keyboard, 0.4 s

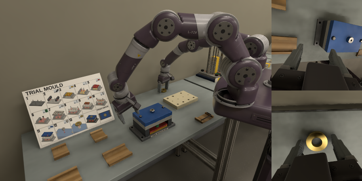R 186 627 1274, -6 100 6, 74 0 67, 76. L -52 481 710, 17 94 31, 82 -31 49, 72. Base. Camera 644, -2 44 90, 100 5 0

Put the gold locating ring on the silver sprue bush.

R> x27
